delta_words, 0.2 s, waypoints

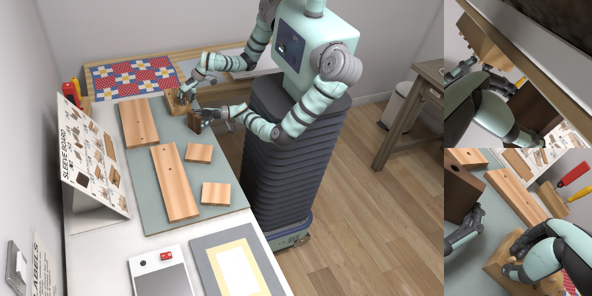R -106 935 1226, 0 100 0, -94 0 -35, 18, tips 13 24 104, 17 54 105, 3 54 105. L -68 949 1113, -72 1 -69, 69 -1 -72, 64, tips 12 2 105, 17 -75 106, 3 -75 106. Base. Camera 1867, 3 70 71, 100 -5 0

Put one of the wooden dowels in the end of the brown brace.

R up 10 ccw 1 close 1t500501500i500500500m500500500 L right 1 down 1 tipaway 0 close 15t501474500i500516500m500509499 B500500500
